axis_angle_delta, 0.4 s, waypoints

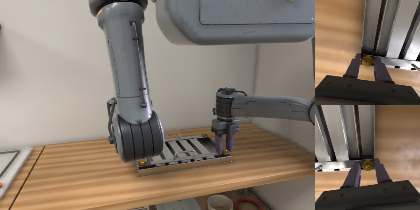R 294 -148 51, 0 0 -100, 18 -98 0, 38. L 281 181 50, 0 0 -100, -1 -100 0, 37. Base. Camera -473 260 458, 95 -18 -26, -19 -98 -3

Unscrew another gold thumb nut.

right position: 0.0 0.0 0.0; rotation: -0.05 0.00 1.00 0.2; gripper: 1.8
left position: 0.0 0.0 0.0; rotation: -0.28 -0.07 0.96 0.1; gripper: 1.2
base: 0.0 0.0 0.0
